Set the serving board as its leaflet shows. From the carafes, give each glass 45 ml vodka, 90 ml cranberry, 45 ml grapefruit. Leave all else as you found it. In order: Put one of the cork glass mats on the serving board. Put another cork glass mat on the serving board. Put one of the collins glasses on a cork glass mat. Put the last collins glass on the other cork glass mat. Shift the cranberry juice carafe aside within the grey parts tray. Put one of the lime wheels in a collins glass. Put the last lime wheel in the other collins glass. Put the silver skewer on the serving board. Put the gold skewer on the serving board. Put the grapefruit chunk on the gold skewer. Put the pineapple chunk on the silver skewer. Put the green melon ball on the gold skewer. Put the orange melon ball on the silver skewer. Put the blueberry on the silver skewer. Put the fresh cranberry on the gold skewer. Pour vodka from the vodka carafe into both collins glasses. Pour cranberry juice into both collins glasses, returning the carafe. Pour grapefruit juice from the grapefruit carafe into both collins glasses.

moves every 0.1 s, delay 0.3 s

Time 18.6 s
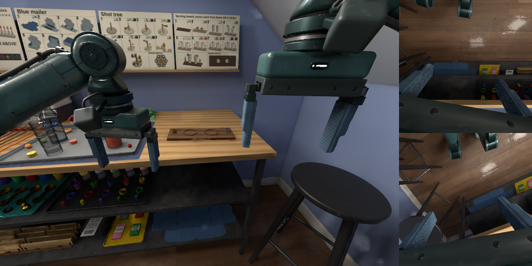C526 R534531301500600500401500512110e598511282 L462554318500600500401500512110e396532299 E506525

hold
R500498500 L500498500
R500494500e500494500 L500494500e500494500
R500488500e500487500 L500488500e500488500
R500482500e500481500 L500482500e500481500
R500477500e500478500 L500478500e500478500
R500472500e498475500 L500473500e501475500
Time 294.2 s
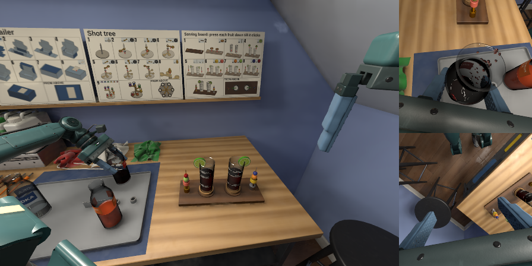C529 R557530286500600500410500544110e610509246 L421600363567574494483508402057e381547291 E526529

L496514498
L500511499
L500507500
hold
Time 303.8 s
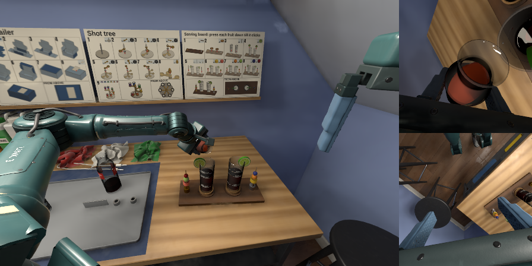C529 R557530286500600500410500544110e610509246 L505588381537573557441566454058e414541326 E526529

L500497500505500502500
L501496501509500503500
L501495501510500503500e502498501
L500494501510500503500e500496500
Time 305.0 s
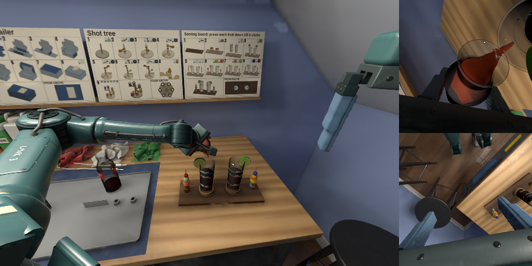C529 R557530286500600500410500544110e610509246 L505584382531558575435570472058e415541326 E526529

L500497499502500501500
hold
L500499500
L500498500502500500500
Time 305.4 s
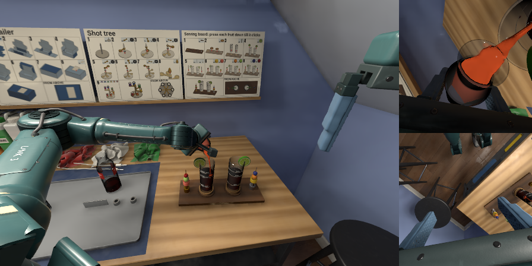C529 R557530286500600500410500544110e610509246 L505583381530556577434571475058e415541326 E526529

hold
hold
L500498500501500501500
hold
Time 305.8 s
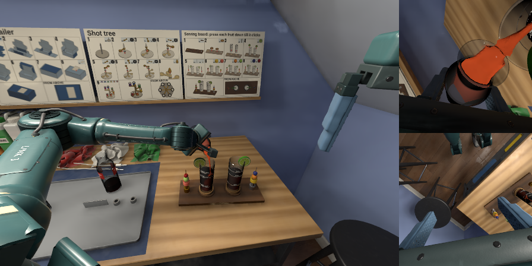C529 R557530286500600500410500544110e610509246 L505582382530554578433571477058e415541326 E526529

hold
hold
hold
L500500500499500499500
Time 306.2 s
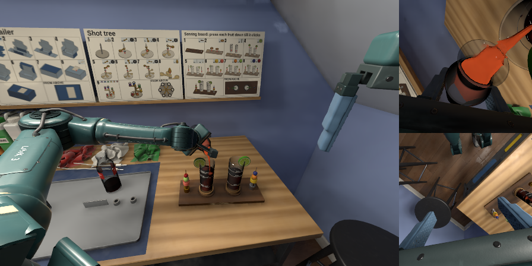C529 R557530286500600500410500544110e610509246 L505582382530554579433570477058e415541327 E526529

hold
L499500500
hold
hold
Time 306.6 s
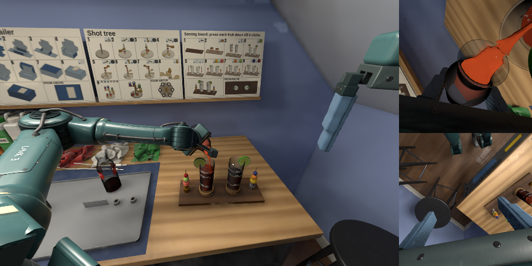C529 R557530286500600500410500544110e610509246 L505582382530555578434571476058e415541326 E526529

hold
L500500499
L500501499499500500500
L500502499497500499500
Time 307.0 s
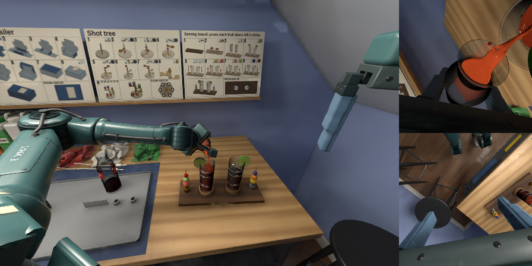C529 R557530286500600500410500544110e610509246 L505582382530555578434571476058e415541326 E526529

L500503500494500498500
L500505500492500497500
hold
hold
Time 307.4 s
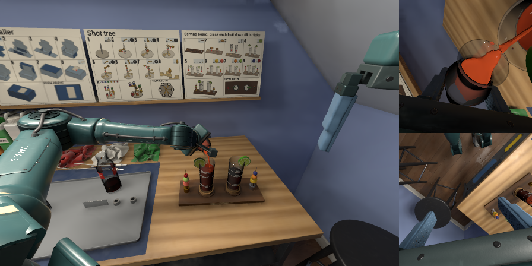C529 R557530286500600500410500544110e610509246 L505583381531557576434571474058e415541326 E526529

L500499499500500500500
hold
hold
hold
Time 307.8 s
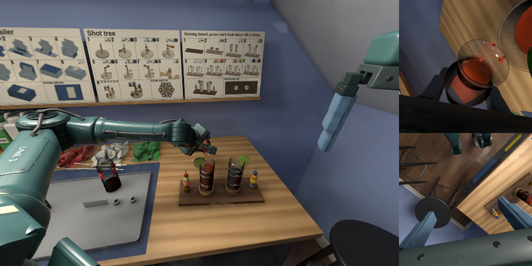C529 R557530286500600500410500544110e610509246 L505585382532561573436570469058e414541326 E526529

hold
hold
hold
hold
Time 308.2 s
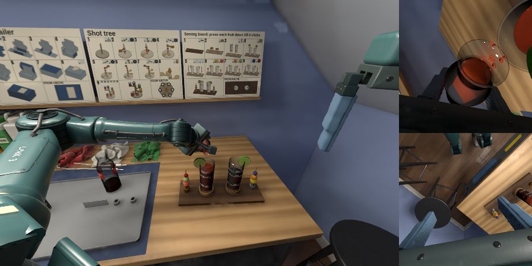C529 R557530286500600500410500544110e610509246 L505585382532561572436570469058e414541326 E526529

hold
hold
hold
hold
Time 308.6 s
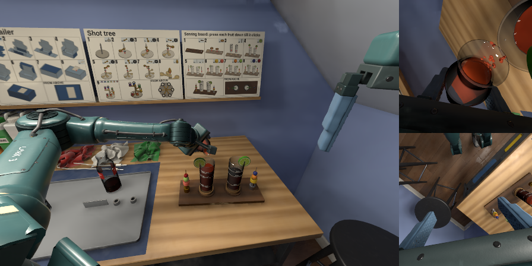C529 R557530286500600500410500544110e610509246 L505585382532561572436570469058e414541326 E526529

hold
hold
hold
hold
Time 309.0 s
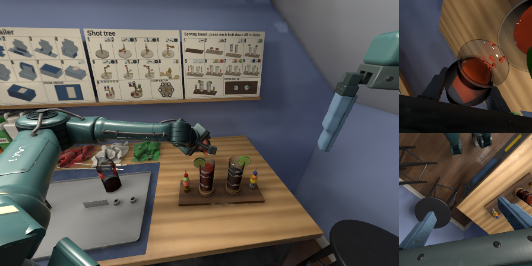C529 R557530286500600500410500544110e610509246 L505585382532561572436570469058e414541326 E526529

hold
L505501500497500499500
L511502499494500498500
L520500499493500498500
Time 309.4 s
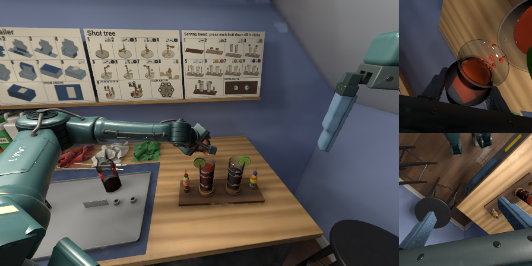C529 R557530286500600500410500544110e610509246 L505585382532561572436570469058e414541326 E526529

L526498499495500499500e522494510
L531497499e530495512
L533498500e531496511
L532501501e532499510
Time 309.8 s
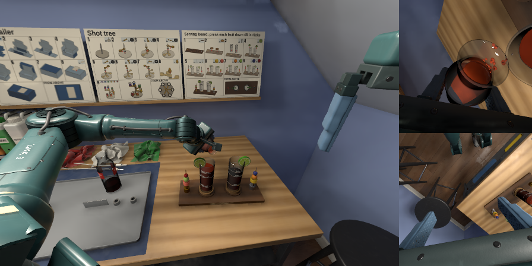C529 R557530286500600500410500544110e610509246 L511585381533566567437569463058e418541328 E526529

L529502501502500500500e529502508
L522501501504500500500e521500505
L515500500505500501500e514499503
L507495500507500502500e510500502
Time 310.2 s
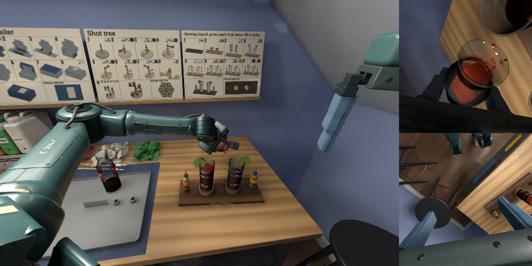C529 R557530286500600500410500544110e610510246 L524586382533567566437568463058e430539332 E526529

L502493499508500503500e505499501
L500492499509500503500
L499491500509500503500
L500492500508500503500
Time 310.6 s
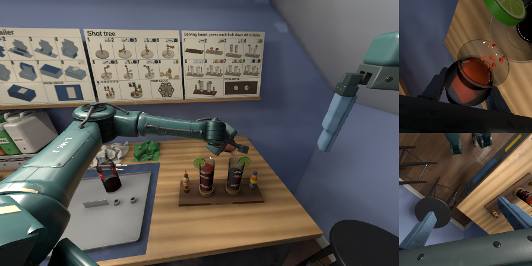C529 R556530286500600500410500544110e610510246 L529585382532562572436570468058e438540334 E526529

L500493500507500502500
L500496499505500501500
L499497499503500501500
L499498500502500501500
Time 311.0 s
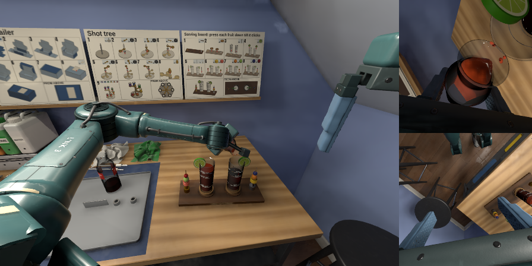C529 R557530286500600500410500544110e610510246 L529582382530554578433571476058e439539334 E526529

L500498500502500501500
hold
L500498499502500500500
hold
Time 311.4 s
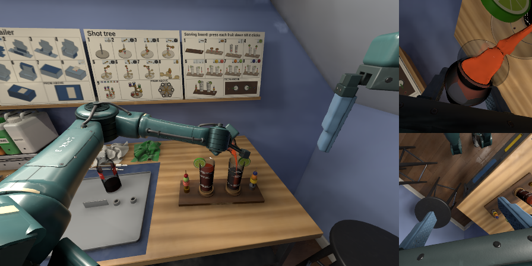C529 R557530286500600500410500544110e610509246 L529581382529551581432571479058e439539334 E526529

L499498500502500501500
hold
L500498500
L500498499501500500500
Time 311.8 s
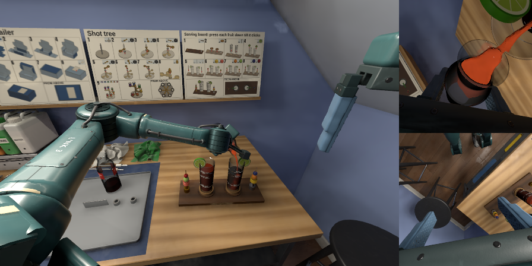C529 R557530286500600500410500544110e610509246 L529581382529550582432571481058e440539334 E526529

L500499499
hold
L500500500499500500500
L500500500
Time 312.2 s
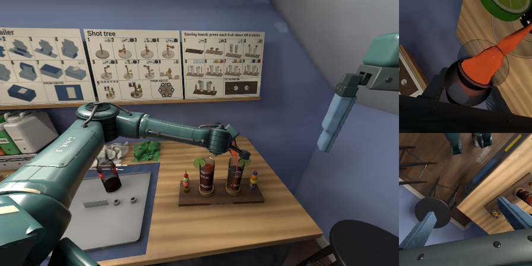C529 R557530286500600500410500544110e610509246 L529580381529549582432571482058e440539334 E526529

hold
L500500500
hold
hold
